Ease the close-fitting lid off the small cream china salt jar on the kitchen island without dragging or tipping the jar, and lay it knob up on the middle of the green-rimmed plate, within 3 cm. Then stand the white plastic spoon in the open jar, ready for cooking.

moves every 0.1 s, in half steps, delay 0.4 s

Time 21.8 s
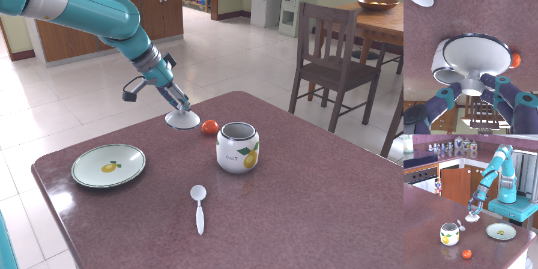C531 R482588417549585521448509585018t500484622i510517623m490516623e415518357

R470512500499502497500
R470514500
R469514499498502499500
R470512497498502499500
R469510499499502497500
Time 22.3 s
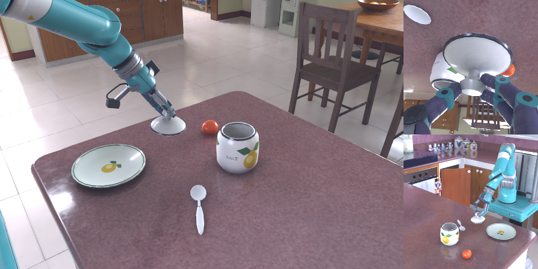C531 R473591417551584518450511586018t500484622i510517623m490516623e411516357

R469512499
R469512499498502499500
R469512499498502499500
R469512499498502499500
R470514497499502497500
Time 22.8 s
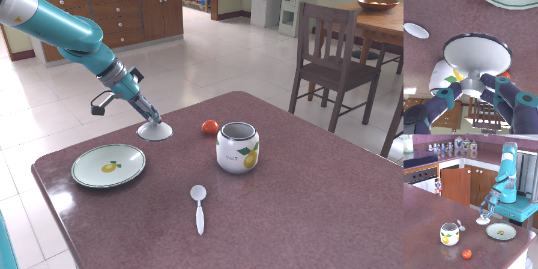C531 R465595417553583517451513586018t500484622i510517623m490516623e407515357

R469514499499502497500
R469512499
R469512499500502500500
R470512497498504499500
R471514498
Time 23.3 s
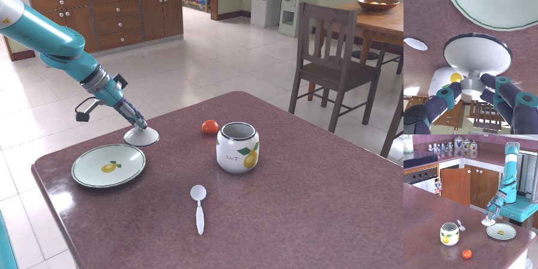C531 R457598416555582515453515587018t500484622i510517623m490516623e404515358

R470516500499500497500
R471516498
R470516497500502500500i500488495
R470514497500502500500
R472514496498502499500
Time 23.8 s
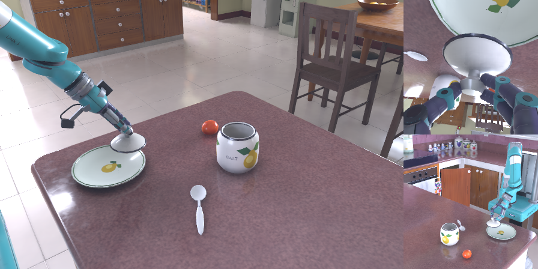C531 R448602416556582513455517588018t500484622i510517623m490516623e400515359

R472516496
R473518499
R478518499
R485518498500500500500
R489514499
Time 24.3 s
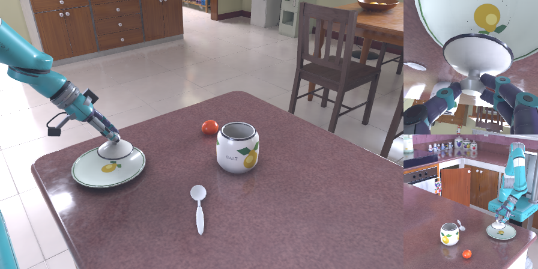C531 R440606415558581512457518588018t500484622i510517623m490516623e397516361

R494508499
R496504500
hold
R500500500
hold
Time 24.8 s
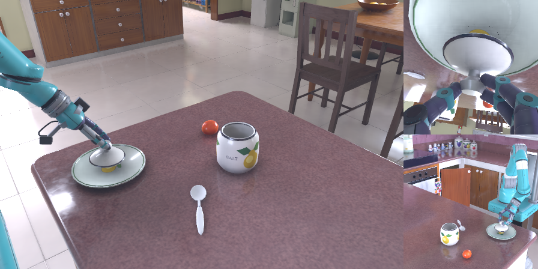C531 R435611415558581512457518588018t500484622i510517623m490516623e396517364

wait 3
R500502500
R500504500
R501508498
R501508498
R500508500
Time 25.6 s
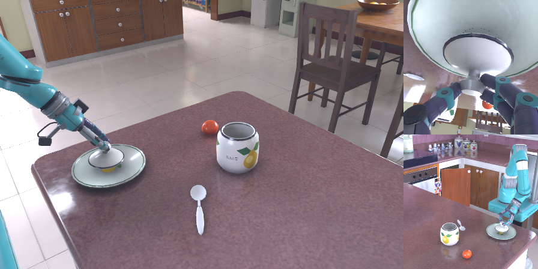C531 R435611415558581512457518588018t500484622i510517623m490516623e396517364

R498506499
R498504499
R500504500
hold
R500502500
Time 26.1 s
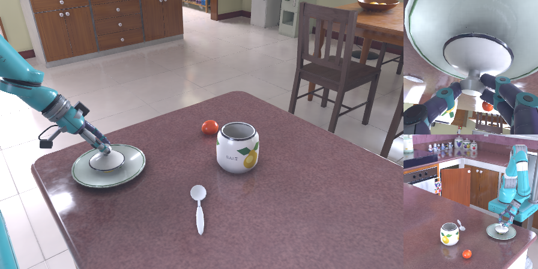C531 R435614415558581512457518588018t500484622i510517623m490516623e396518365

R500504500
R500504500
R500504500
R500504500
R500504500
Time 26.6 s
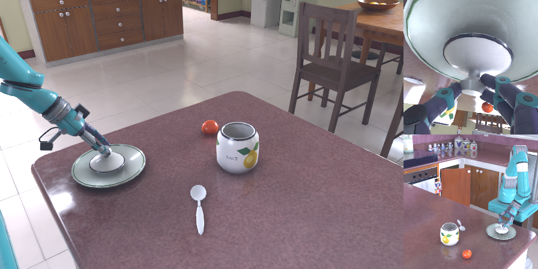C531 R435615415558581512457518588018t500484622i510517623m490516623e396518366

R500504500
hold
R500504500
R500504500
R500504500
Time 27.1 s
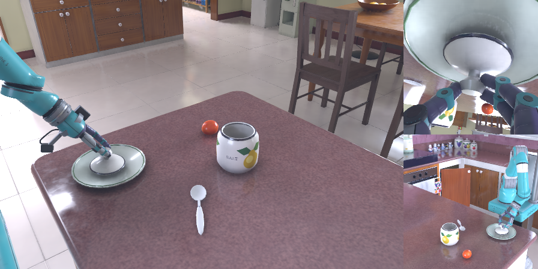C531 R435616415558581512457518588018t500484622i510517623m490516623e396519367

R501504498
R500498500
R500498500
hold
hold
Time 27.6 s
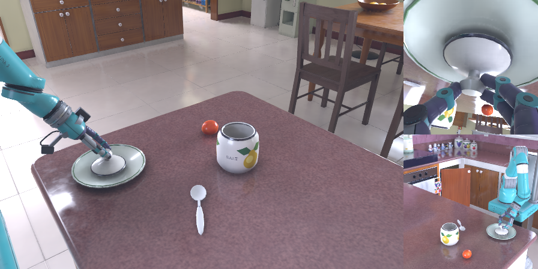C531 R435617415558581512457518588018t500484622i510517623m490516623e396519368

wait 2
Rt500509497i500492498m500495499
Rt500503499i500498499m500499500
Rt500499500i500501500m500501500
Rt500498500i500502500m500502500
Rt500496500i500503500m500503500
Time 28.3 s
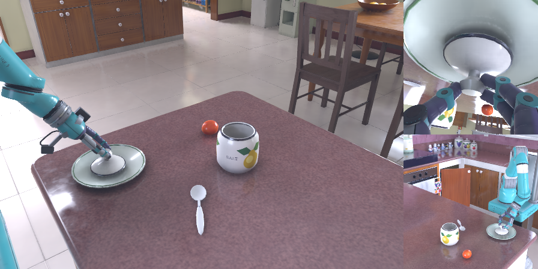C531 R435617415558581512457518588018t500484622i510517623m490516623e396519367

Rt500495500i500504500m500505500
Rt500491500i500509500m500510500
Ri500506500m500508500
Rm500505500
hold
hold
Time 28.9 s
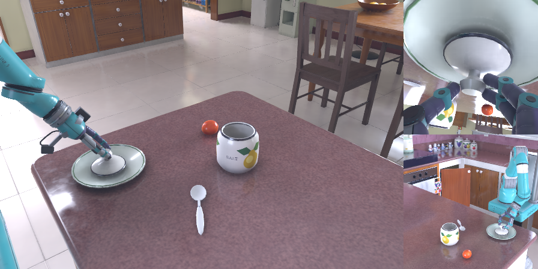C531 R435617415558581512457518588027t500479622i510521623m490520623e396519367

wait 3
Rm500501500
Rt500494502i500506502m500506502
Rt500481504i500518503m500518503
Rt500472502i500528501m500530501
Rt500470498i500527499m500530498
Ri500521497m500522497
Rt500488497i500513498
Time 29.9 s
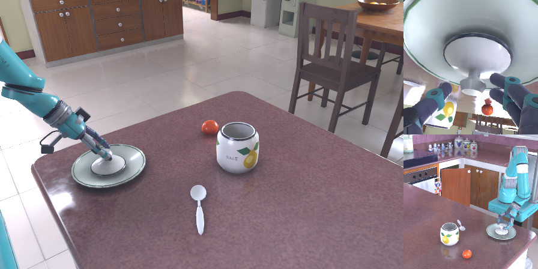C531 R435617415558581512457518588050t500467624i510532625m490532625e396519367

hold
hold
R497486496502504501500t500505500i500495500m500495500
R495468493502510501500t500512500i500487500m500488500
R498458487505516503500m500488500
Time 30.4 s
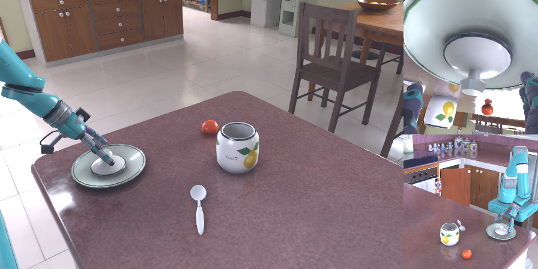C531 R435617415558581512457518588106t500437622i510563624m490563623e396519367

R504458484506524506500t500510500i500491499m500489500
R513464480507530508500t500507500i500491499m500489499
R519472478509530509500t500506500i500490497m500489496
R525480480509532509500t500506499i500489493m500489492
R529488480508532507500t500506497i500488488m500487486
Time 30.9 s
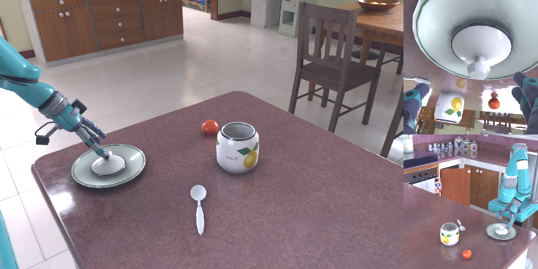C531 R435609412557582508468514594087t500448623i510550624m490550623e396516362

R532496479508532507500t500507495i500488488m500489489
R533498477509532509500t500508492i500489492m500489493
R533498477509532509500t500509490i500490496m500490498
R533500477510532508500t500511490i500491499m500494499
R533500477510532508500t500509493i500494499m500495499
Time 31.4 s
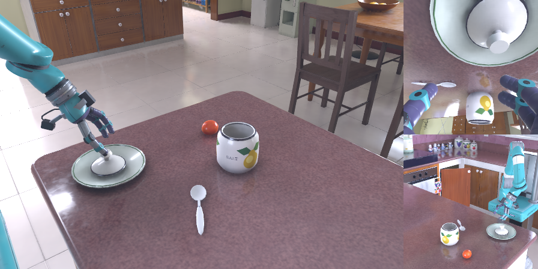C531 R441604406551586499496504600059t500458621i510533613m490531612e399514358

R533500477508532507500t500507496
R533500477507532508500t500505499m500498500
R533500477509532509500t500505500
R533500477510532508500t500505500
R533500477510532508500
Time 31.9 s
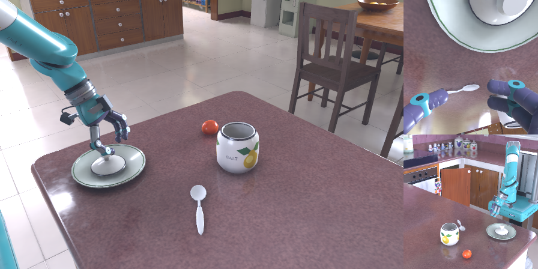C531 R450604400542590492527496596035t500472608i510522609m490522609e404514356

R534502475510530508500
R537502475508530507500
R538506473507532508500
R539510471509532509500
R540512469510532508500
